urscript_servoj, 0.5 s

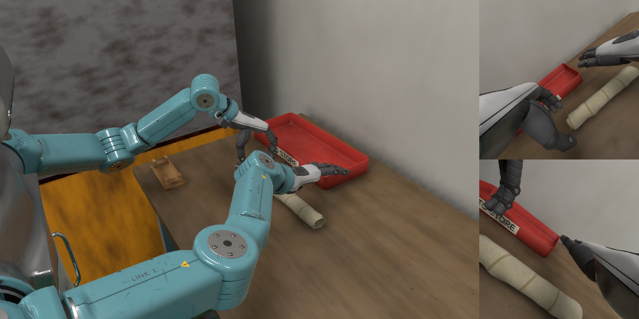R joints 84 -7 -84 51 26 -57 74, 688 83 913, 28 12 -95, 96 2 28, 29, tips 56 104 75, 26 143 97, 4 153 102. L joints 63 30 -31 87 40 -86 29, 635 237 965, -2 -13 -99, -100 0 2, 58, tips 15 -10 124, 21 -83 125, 4 -83 125. Torso joints 268. Base. Camera 224 -611 1547, 33 78 -52, 89 -44 -9
servoj([1.4668, -0.1169, -1.4648, 0.8968, 0.4482, -0.9882, 1.2953]) # right
rq_move(177) # right
set_thumb([0.056, 0.104, 0.075]) # right
set_index([0.026, 0.143, 0.097]) # right
set_middle([0.004, 0.153, 0.102]) # right
servoj([1.1038, 0.5309, -0.5427, 1.5269, 0.7047, -1.5044, 0.5096]) # left
rq_move(101) # left
set_thumb([0.015, -0.010, 0.124]) # left
set_index([0.021, -0.083, 0.125]) # left
set_middle([0.004, -0.083, 0.125]) # left
set_torso([0.268])
set_base([0.000, 0.000, 0.0000])

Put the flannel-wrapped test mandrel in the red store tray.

servoj([1.5546, -0.0115, -1.3697, 0.9109, 0.9511, -0.9876, 0.9898]) # right
rq_move(176) # right
set_thumb([0.057, 0.104, 0.075]) # right
servoj([1.0897, 0.4115, -0.5311, 1.3939, 0.7058, -1.3618, 0.5339]) # left
set_index([0.021, -0.084, 0.125]) # left
